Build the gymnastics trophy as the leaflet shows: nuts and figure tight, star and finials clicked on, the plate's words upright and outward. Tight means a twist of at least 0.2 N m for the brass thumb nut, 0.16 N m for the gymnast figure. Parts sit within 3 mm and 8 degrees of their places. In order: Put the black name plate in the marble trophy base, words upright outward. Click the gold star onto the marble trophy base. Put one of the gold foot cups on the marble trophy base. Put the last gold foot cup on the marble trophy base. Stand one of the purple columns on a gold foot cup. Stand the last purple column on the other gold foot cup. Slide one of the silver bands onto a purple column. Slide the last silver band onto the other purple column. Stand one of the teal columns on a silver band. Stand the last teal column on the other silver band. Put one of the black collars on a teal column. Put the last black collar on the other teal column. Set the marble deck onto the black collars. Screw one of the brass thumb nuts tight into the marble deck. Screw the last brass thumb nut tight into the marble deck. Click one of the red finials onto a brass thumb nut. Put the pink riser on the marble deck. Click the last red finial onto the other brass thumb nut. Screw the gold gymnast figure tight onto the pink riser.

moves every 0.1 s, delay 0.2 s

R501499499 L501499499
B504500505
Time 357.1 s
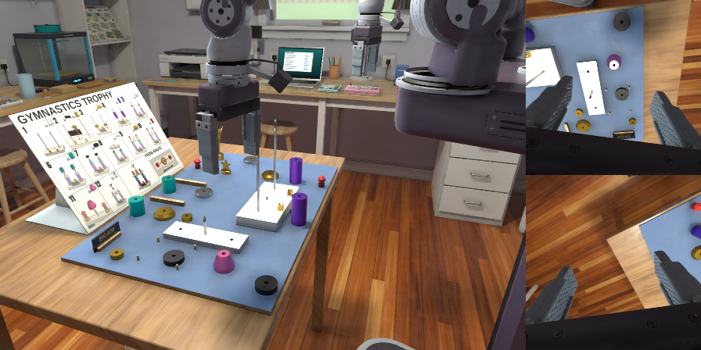C524 R574550545500600500440500420094e597440505 L485564403500600500440500420094e518446398

B515500519
B530501537
B542502552
R494502503 B550503561
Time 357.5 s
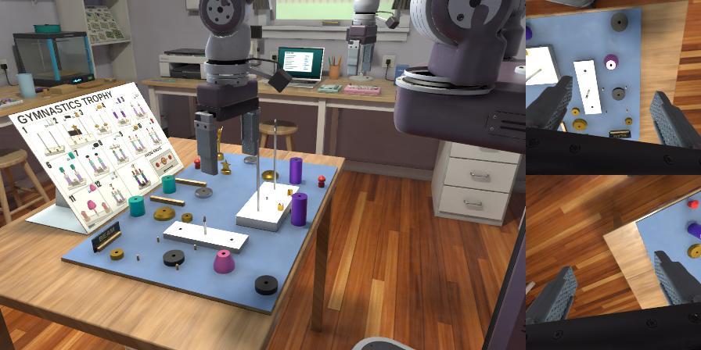C524 R571549545500600500442500418094e593440507 L484564401500600500442500418094e517446397

B552503564
L500500499 B549503561
B541502551
B528501535
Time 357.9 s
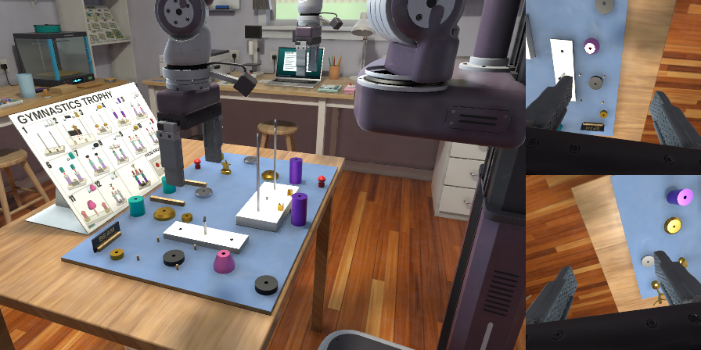C524 R527550549500600500459500409094e563440514 L469565391500600500459500409094e505446394

B513500517
hold
hold
hold
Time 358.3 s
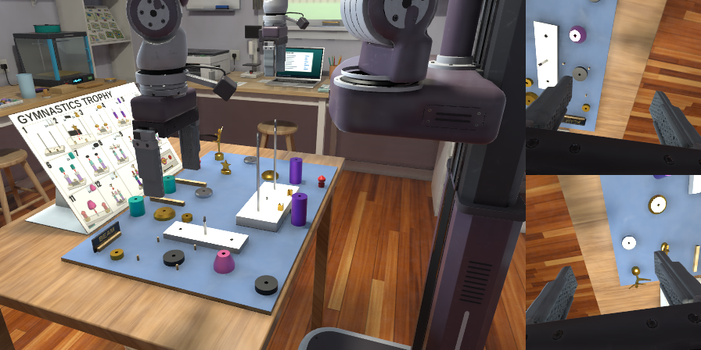C524 R508550547501600500467500406094e543439516 L464565385500600500467500406094e499446390

hold
hold
hold
hold
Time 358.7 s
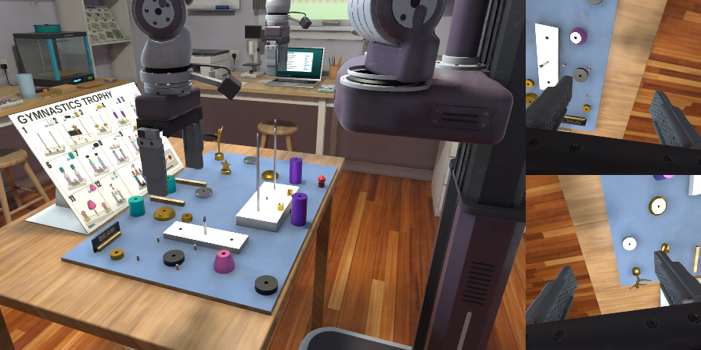C524 R509550547500600500467500406094e542440516 L465564385500600500467500406094e498446390

hold
hold
hold
hold
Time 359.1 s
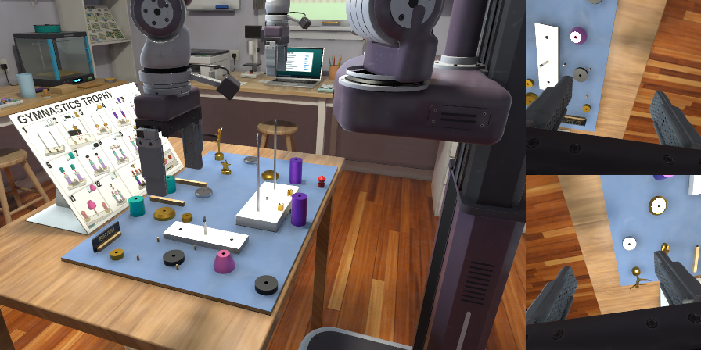C524 R509549547500600500467500406094e542440516 L465564385500600500467500406094e498446390

hold
hold
hold
hold
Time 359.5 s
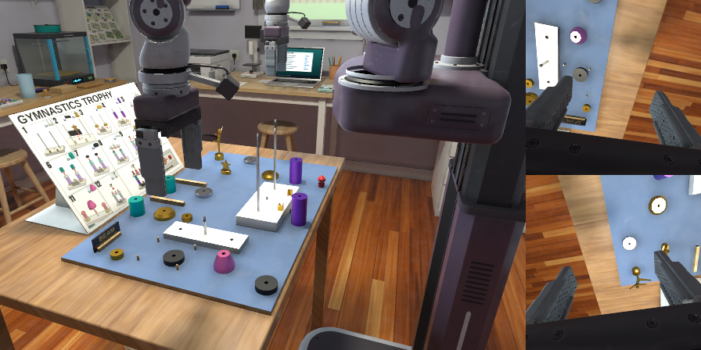C524 R509550547500600500467500406094e542440516 L465564385500600500467500406094e498446390

hold
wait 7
L500500501500501500500
L498501502500502500460
L494503505500506500460
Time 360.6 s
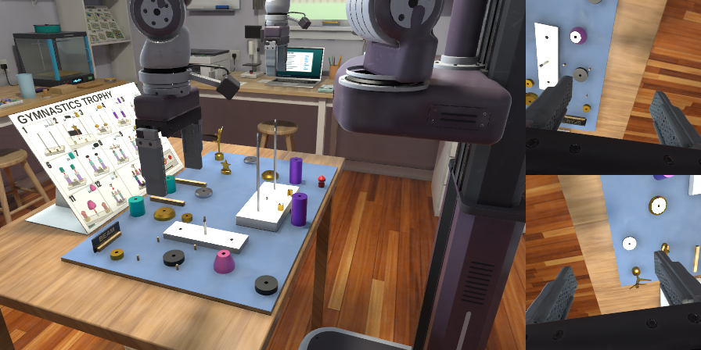C524 R509550547500600500467500406094e542440516 L465564385500600500467500406094e498446390

L490505509500510500460
L486508512500514500500
L483510514500516501500
L481511515500517501500
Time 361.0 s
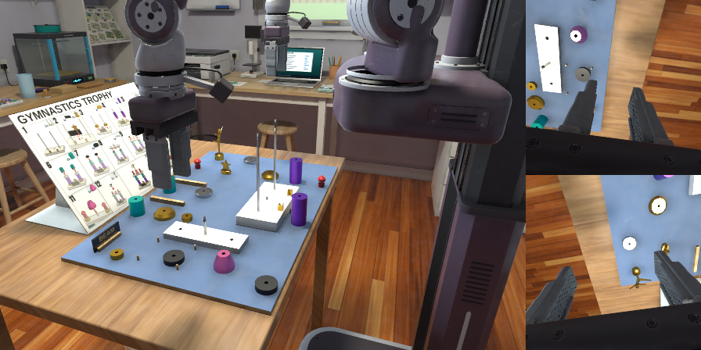C524 R509550547500600500467500406094e542440516 L463566387500600500461500408040e496448392

L480511516500518500500
L480511516501518500500
L481511517501518501500
L481511517500517501500
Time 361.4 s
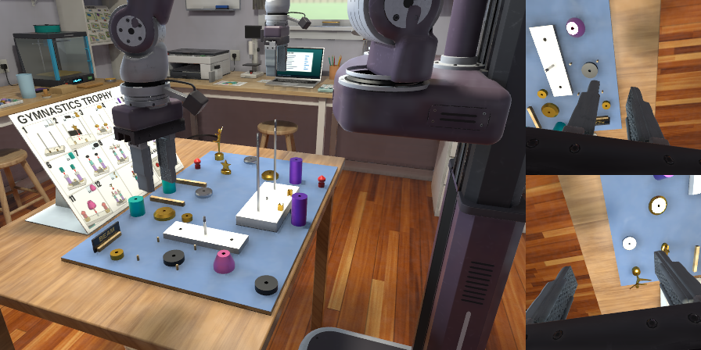C524 R509550547500600500467500406094e542440516 L454571394501600499438500422034e489453395

L481510516500517501500
L481510515501518501500
L481511515501518501500
L481511515500518500500
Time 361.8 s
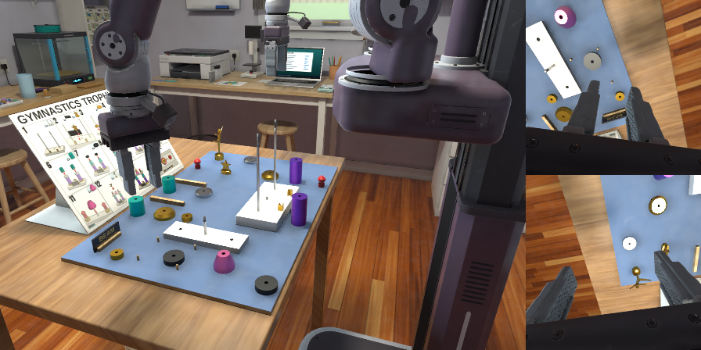C524 R509550547500600500467500406094e542440516 L447575400501600499422500438034e483460400

L481510515500517501500
L482511516500517501500
L482511516501517501500
L482511516501518500500
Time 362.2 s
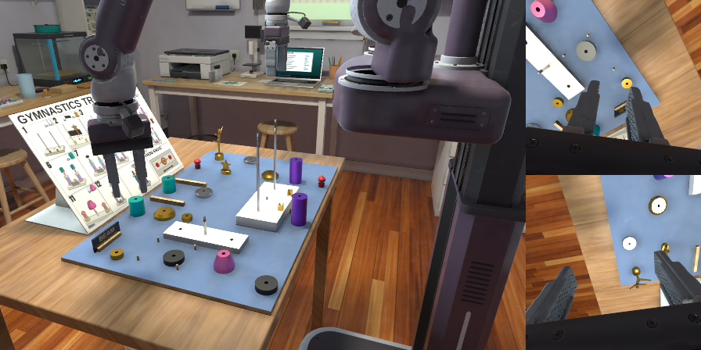C524 R509550547500600500467500406094e542440516 L437581408501600500407501463034e478467404

L481510515500518501500
L481511516500518501500
L480510517500517501500
L480511516501517501500
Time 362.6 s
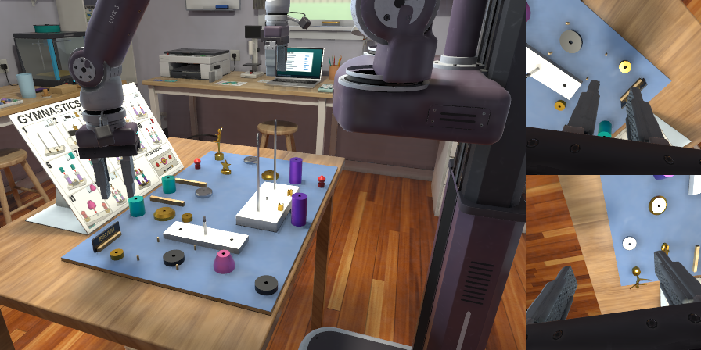C524 R509550547500600500467500406094e542439516 L429586414501600500401501489034e474475408

L481511516501517501500
L482512515500517501500
L483512514500516501500
L487515511500513500500
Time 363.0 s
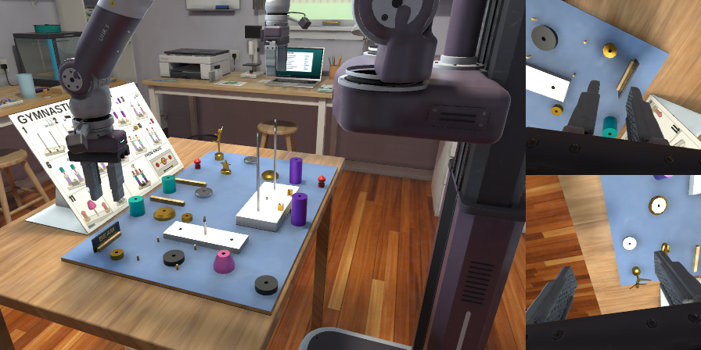C524 R509550547500600500467500406094e543439516 L421591422501600500401501514034e470485412

L491519507501509500500
L496523502501504501500
L499524500
L499522499500500501500
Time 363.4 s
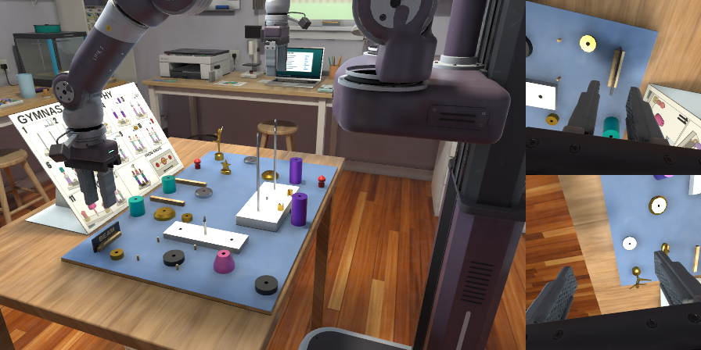C524 R509550547500600500467500406094e543439516 L415596426501600499405501532034e467497414

L500518499
L501511499
hold
hold
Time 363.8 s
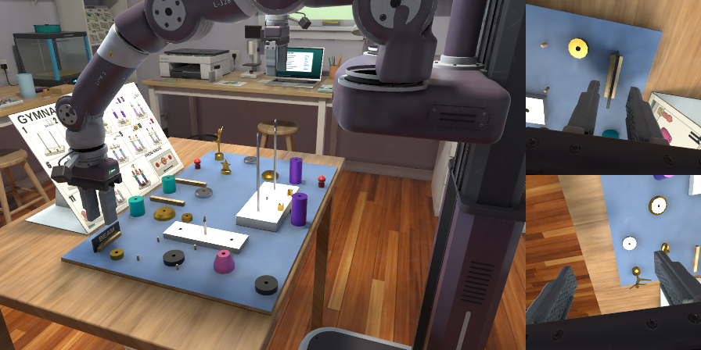C524 R509550547500600500467500406094e543439516 L414606427501600500406501534034e467506415

L501499499
hold
hold
hold
hold
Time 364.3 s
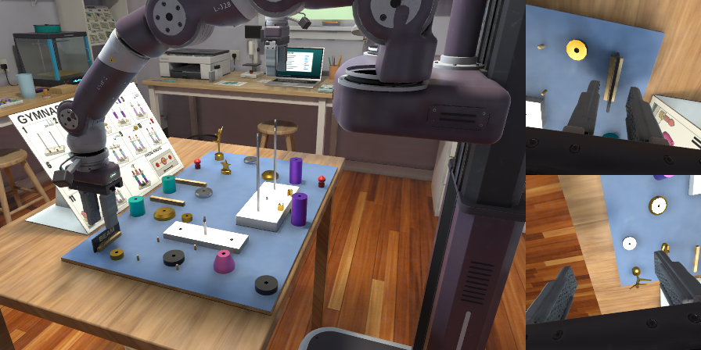C524 R509550547500600500467500406094e543439516 L414608427500600500406500534034e467507414

hold
L502498499
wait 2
L501499500
hold
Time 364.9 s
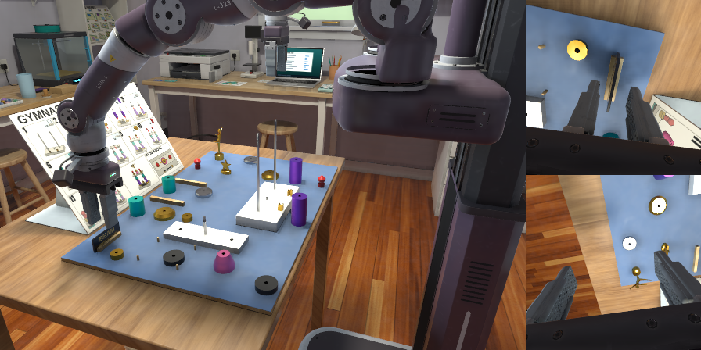C524 R509550547500600500467500406094e543439516 L414608426500600500406500534034e467506414

hold
L501500499
L502503500
L502507500
L502510501
L501512500
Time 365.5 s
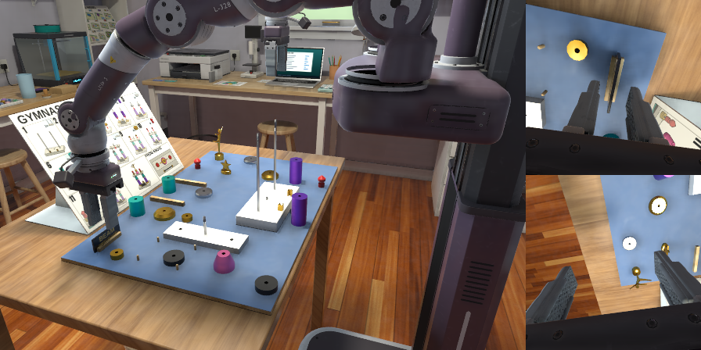C524 R509550547500600500467500406094e543439516 L414609426500600500406500534034e467507414

L501512500
L502512500
L502508500
L501504500
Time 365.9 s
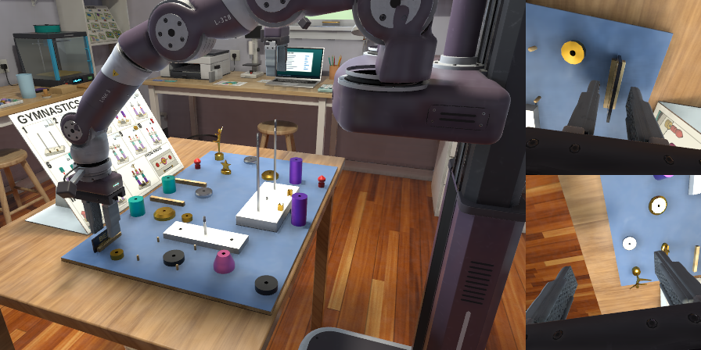C524 R509550547500600500467500406094e543439516 L415614427500600500406500534034e467512415

L500501499
hold
L501499499
L502499500500500500466
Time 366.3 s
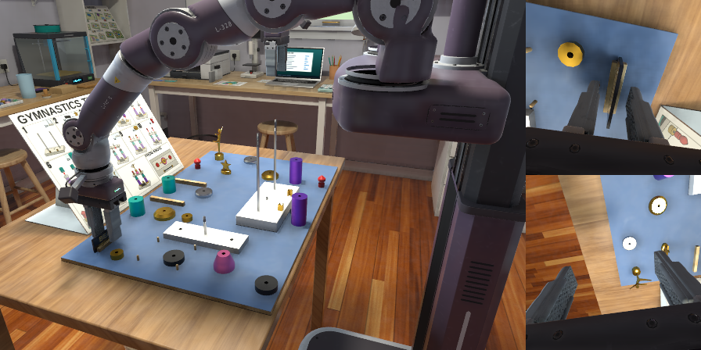C524 R509550547500600500467500406094e543439516 L415617427500600500406500534034e467515415

hold
hold
L501499499
hold
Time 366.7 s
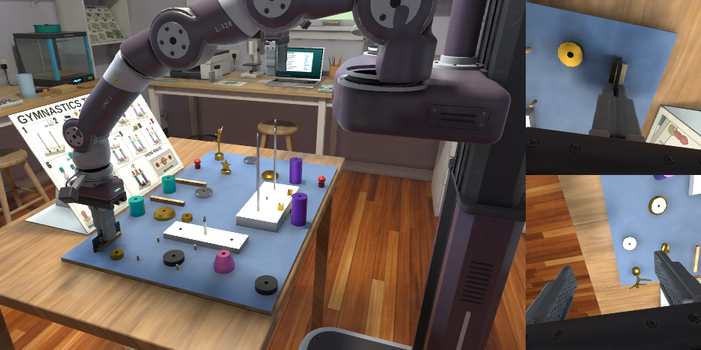C524 R509550547500600500467500406094e543439516 L415617427500600500406500534003e467515415

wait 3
L501498500
L501496500
L501493500
L502489499
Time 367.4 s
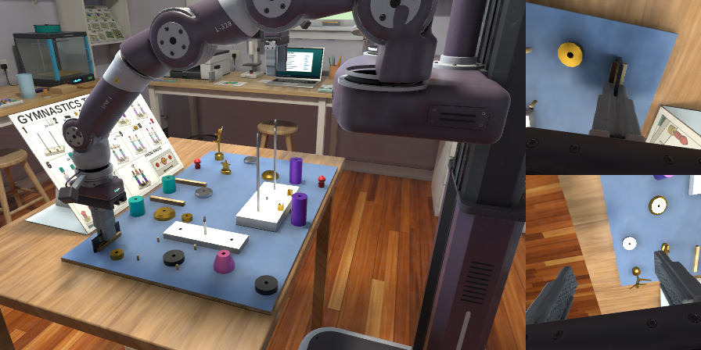C524 R509550547500600500467500406094e543439516 L415616427500600500406500534003e467515415

L502485499
L502478500
L502472500
L504465501
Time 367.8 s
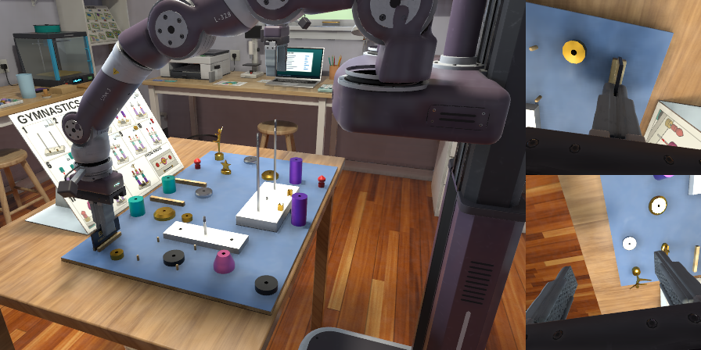C524 R509550547500600500467500406094e543439516 L415613427500600500406500534003e467510415

L507461502
L515460503
L524463505
L533466508
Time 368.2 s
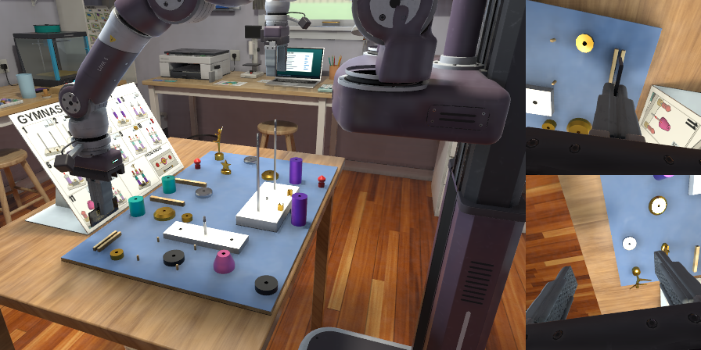C524 R509550547500600500467500406094e543439516 L416601427500600500406500534003e468496415

L538468511
L543468512
L546469512
L547471512
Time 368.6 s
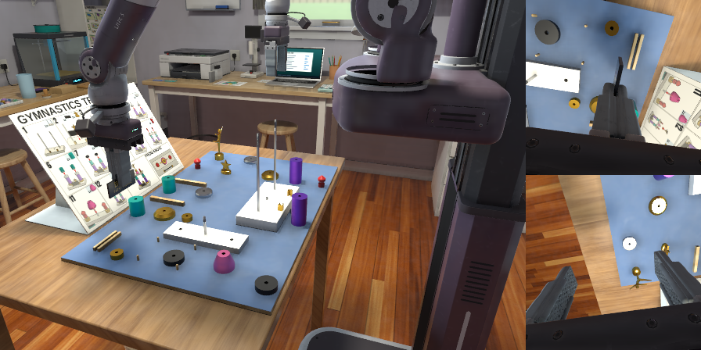C524 R509550547500600500466500406094e543439516 L428585431499600500406499534003e475477417

L545472511
L544472511
L544472511
L543472511
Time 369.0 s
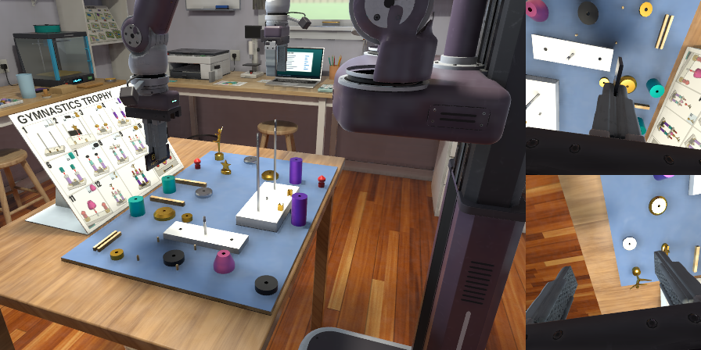C524 R509550547500600500467500406094e542440516 L447573436499600500406499534003e487460420

L544473511
L546477512
L547481513
L548487515
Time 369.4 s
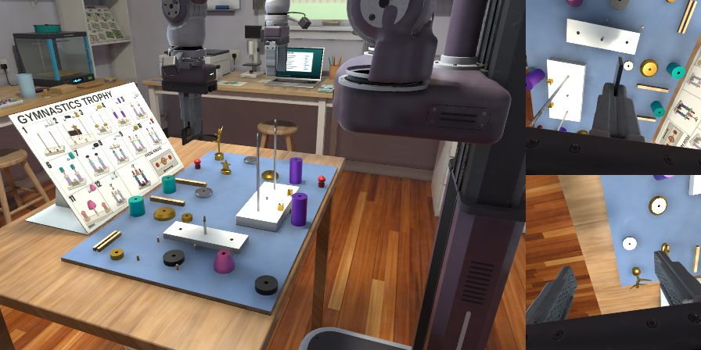C524 R509550547500600500467500406094e542440516 L462563440499600500406499534003e501447420

L549493517
L551498519
L551500520
L549503520
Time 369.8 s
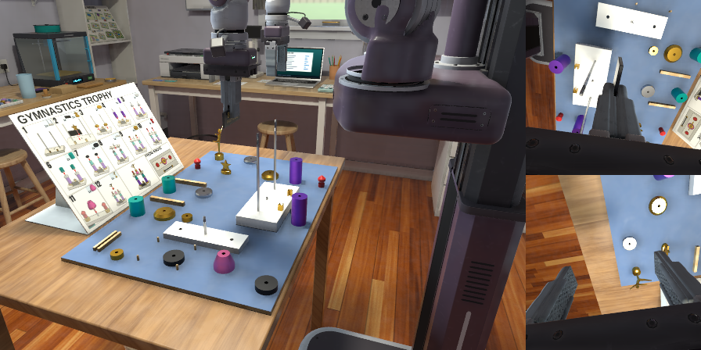C524 R509550547500600500467500406094e542440516 L484556447499600499406499534003e514440422

L545506518
L537513515
L527521513
L517530510
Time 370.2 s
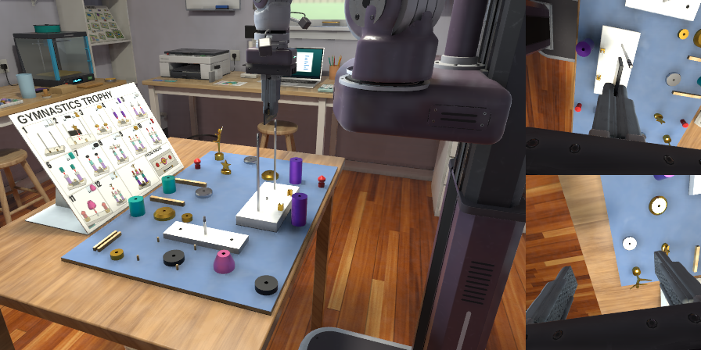C524 R509550547500600500467500406094e542440516 L504557455499600499406500534003e524439426

L509536508
L505539506
R500499499 L503539504
L502538502
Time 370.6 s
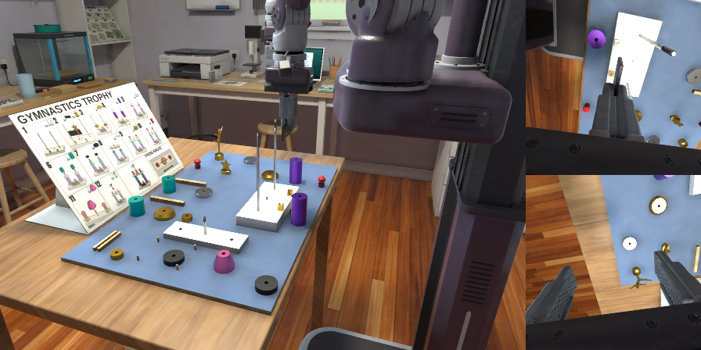C524 R509550547500600500467500406094e542440516 L512569460500600499406501534003e524447436

L501538501
L500537499
L499534499
Re500499500 L499530499e496529506
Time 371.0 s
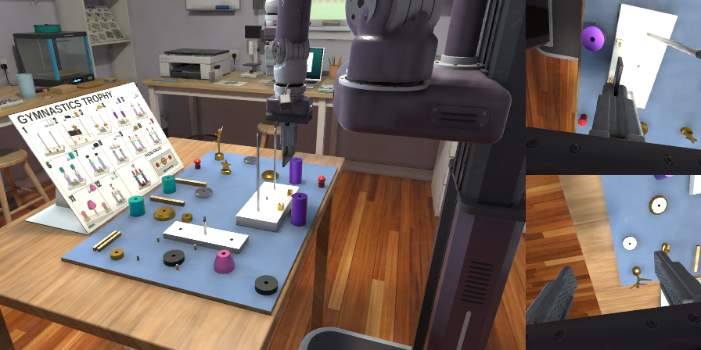C524 R509550547500600500467500406094e542440516 L513583461501600499406501534003e520460446

Re500499500 L499526499e499526501
Re500499500 L500521498e500521499
Re499499501 L500516498e500517498
Re499498501 L500511498e501512498
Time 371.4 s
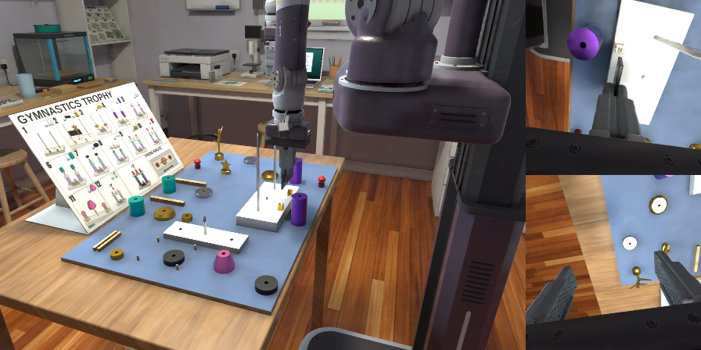C524 R509550547500600500467500406094e542439516 L512599461501600499406501534003e518472450

L500507498e501508499
Le501504500
hold
L501499499
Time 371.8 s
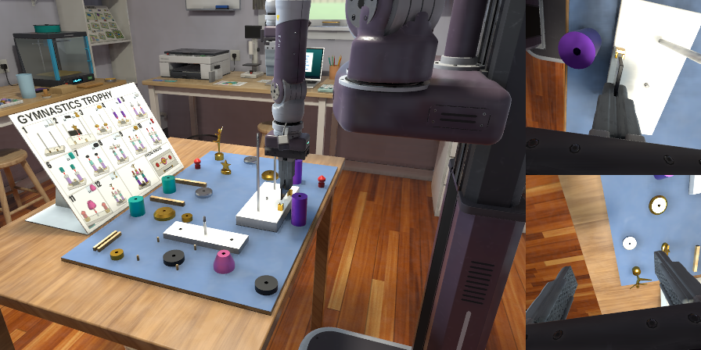C524 R509550547500600500467500406094e542439516 L512604461500600500406500534003e518478449

hold
hold
hold
hold
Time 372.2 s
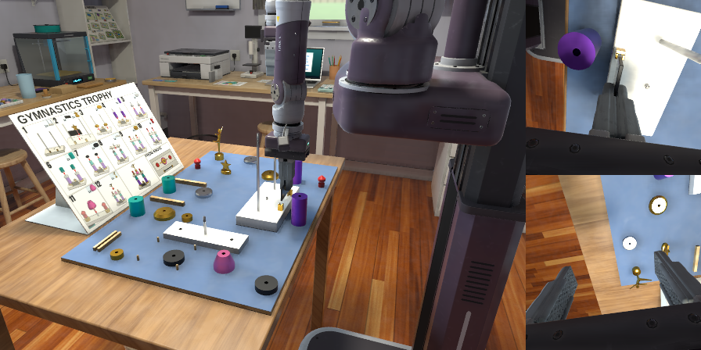C524 R509550547500600500467500406094e542439516 L512604461500600500406500534003e518478449

L501500498
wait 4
L500500499
L499501499
L499503499
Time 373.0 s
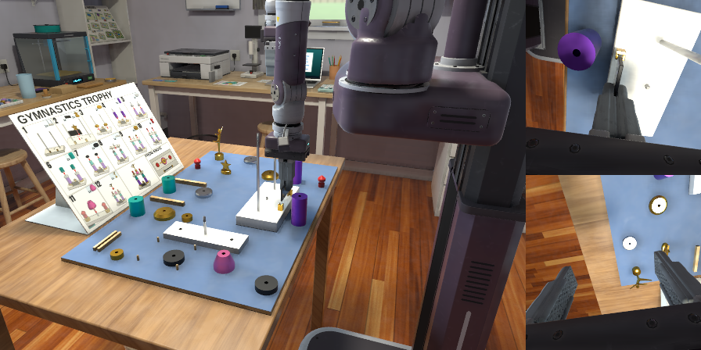C524 R509550547500600500467500406094e542439516 L512605461500600500406500534003e518478449

L500504499
L500505499
L500506499501500501500
L500507499
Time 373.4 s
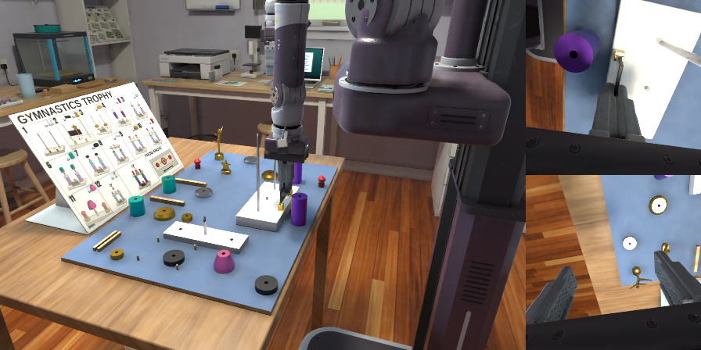C524 R509550547500600500467500406094e542439516 L512606461500600500406501534003e517480450

L500506499
L500505499
L500504499
hold
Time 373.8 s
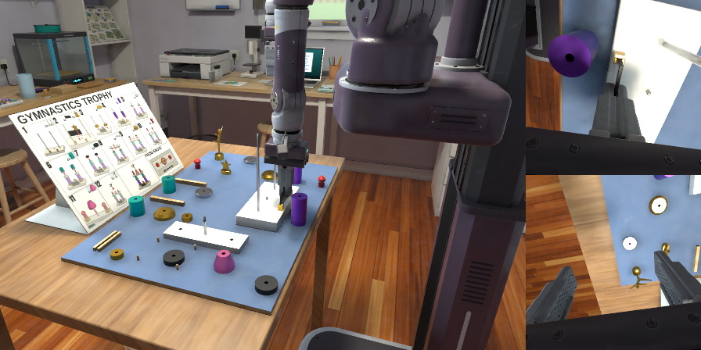C524 R509550547500600500467500406094e542439516 L512609461500600500406500534003e517483450

hold
L500500499500500500500
hold
hold
L500499499500500500521
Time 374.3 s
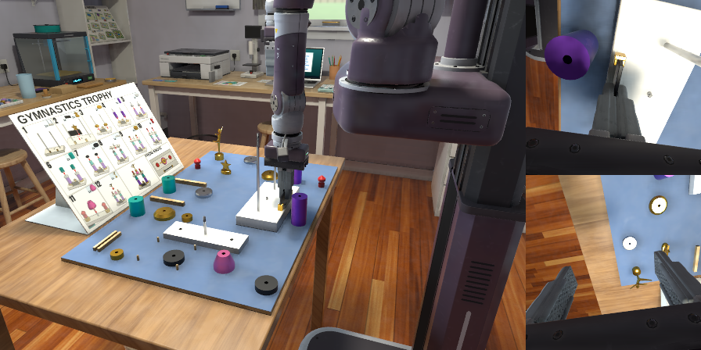C524 R509550547500600500467500406094e542439516 L512610461500600500406500534003e517484450

hold
hold
hold
L501499499
L501498499
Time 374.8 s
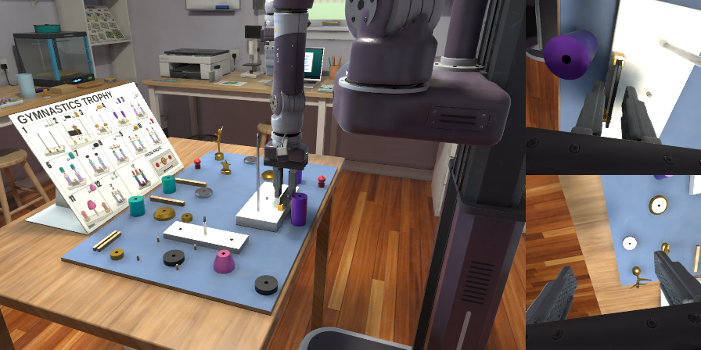C524 R509550547500600500467500406094e542439516 L512610461500600500406500534024e517484450

L501495499
L501490499
L500484499
Re500499500 L500479499e501480498
Re500499500 L500472499e502474496
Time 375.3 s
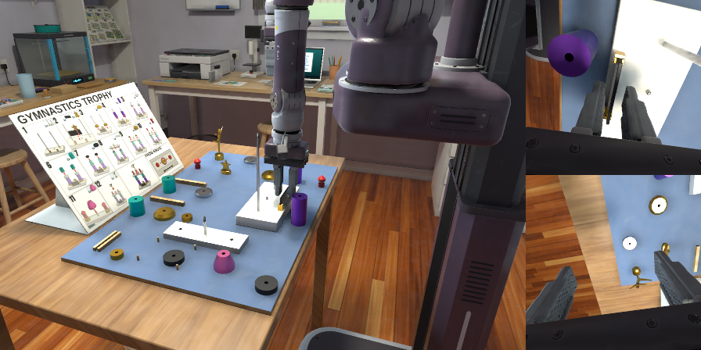C524 R509550547500600500467500406094e542439516 L512609461500600500406500534024e517482450

L500464499
L500457498
L500452496
L500449496
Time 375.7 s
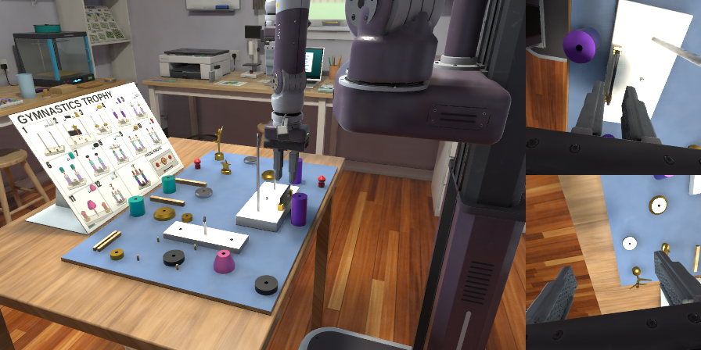C524 R509550547500600500467500406094e542439516 L512596461500600500406500534024e518471447

L500448496
L500452497
L501459498
L501471498
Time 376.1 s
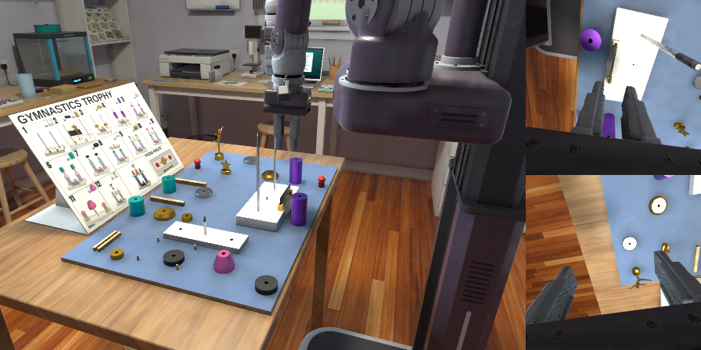C524 R509550547500600500467500406094e542439516 L511575460500600501406499534024e523453437

L501484498
L500493499
hold
hold
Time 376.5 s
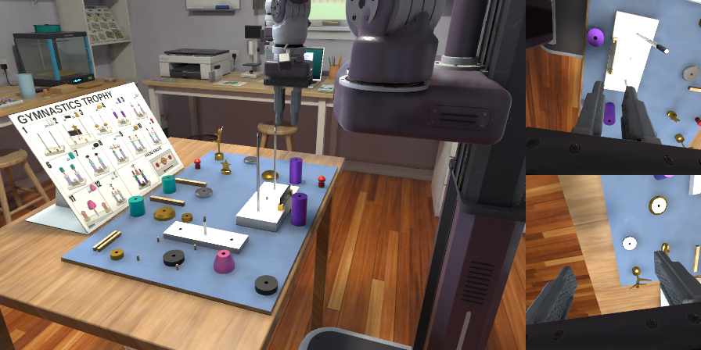C524 R509550547500600500467500406094e542439516 L512563459500600500406500534024e527444429

hold
L500499498500499500500
R500500498500501500460 L499499498500498500500
R499501497500503499500 L497498497500495500500
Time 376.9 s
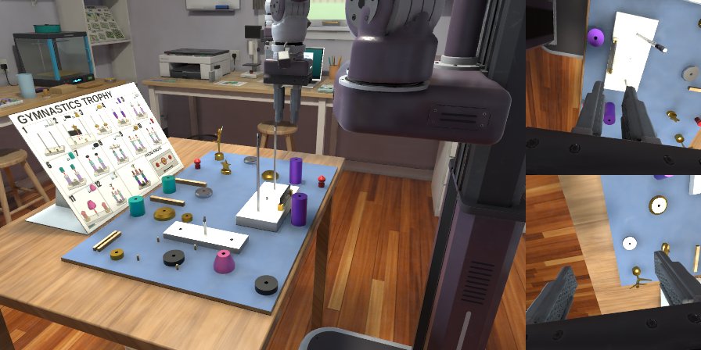C524 R509550547500600500467500406094e542439516 L511562459500600500406500534024e527444429

R498503496500505499500 L494497496500492500500
R496505495499507498500 L490496493500488501500
R494507494499509497500 L487495492499484501500
R492508493499510497500 L485495492499482500500
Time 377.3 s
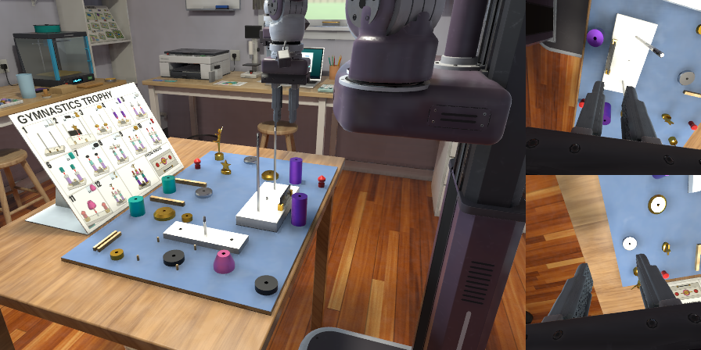C524 R508550547501600500464500407054e541440516 L510562459500600500404500529024e526444428

R492508492499510498500 L485495492499481500500
R493508492498510498500 L485494492499481500500
R494508492498510498500 L484493492498482500500
R494508493498510498500 L484493492498482500500
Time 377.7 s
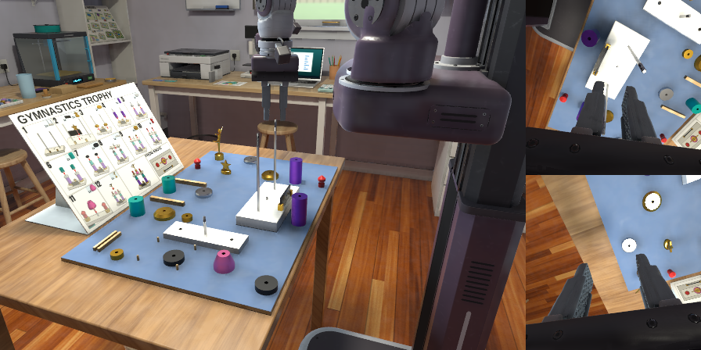C524 R505554544505600497450500413054e536443517 L504560456500600499400500502024e524443426

R493508493498511497500 L485493491499481501500
R493508492498511497500 L485493491499481501500
R493508492498510498500 L485494491499482500500
R494508492498510498500 L486495492498482499500
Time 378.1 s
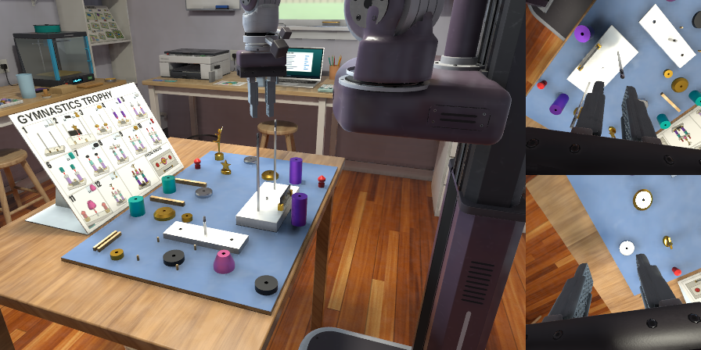C524 R502558542509599493437500422054e532447519 L497557453501600497403500475024e521442424

R493508493498510498500 L487496493498481499500
R493508492498511499500 L487498494498481499500
R493508492498511499500 L487500495498482499500
R493508492497510498500 L488501495498482499500
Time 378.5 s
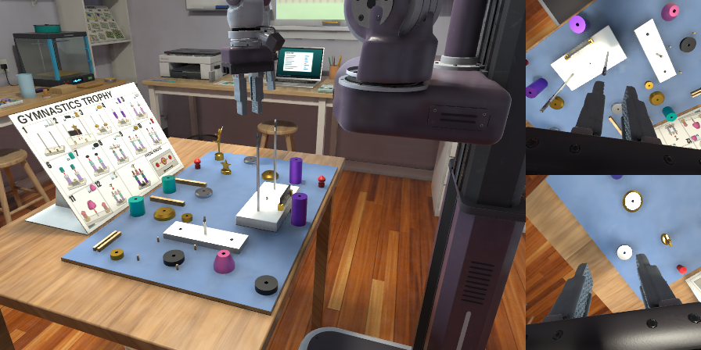C524 R499562539511599489426500432054e528451520 L490555450503600495414500450024e518442423

R492508493497510498500 L488502496498481499500
R492508493497510499500 L489503496498481498500
R493508492497511499500 L489503496498482498500
R493507492497511499500 L490502496498482498500
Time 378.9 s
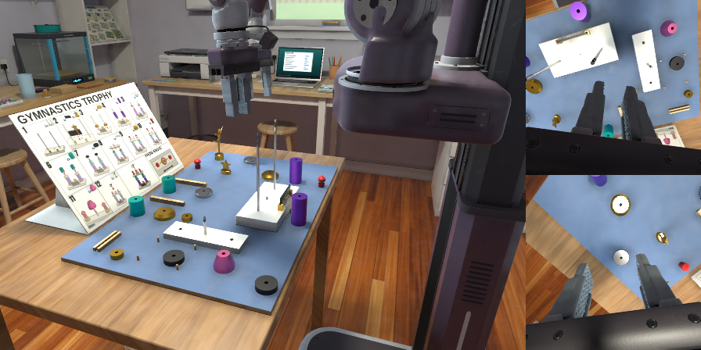C524 R495566536512598483417500445054e524455521 L485556448507600494431500428024e513444423

R492507492498510499500 L490501496498482498500
R492508492498510499500 L489501496499481498500
R491508492497510499500 L488502496499481498500
R491508492497511500500 L488501495499482497500
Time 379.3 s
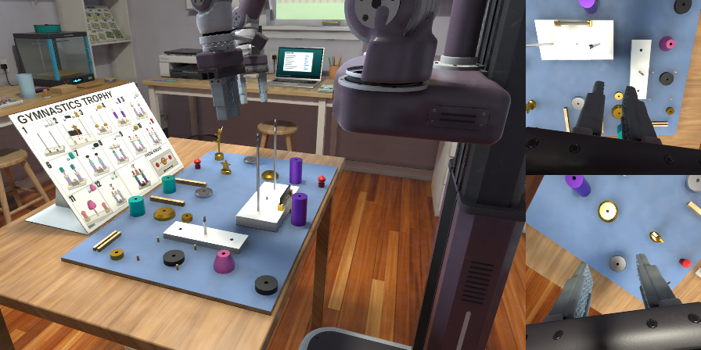C524 R492569533511597478410500457054e521459522 L481557447512599493449500414024e508446424

R492507492497511500500 L489501496499482497500
R492507492497510500500 L489501496500481497500
R492507492497510500500 L489501496500481498500
R492507493497511500500 L489502496500482498500
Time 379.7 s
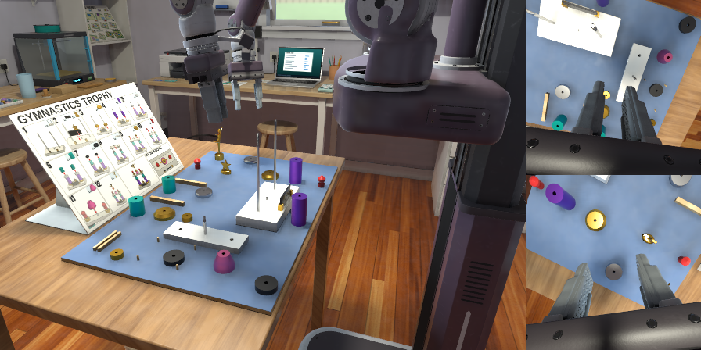C524 R488573530508596472404500473054e519463523 L475558445518598496478500402024e503449423

R492508493496511500500 L488502497500482498500
R492508493496511500500 L488502498500482497500
R492508493497510500500 L489502499501481497500
R492507494497510500500 L490504500501481497500
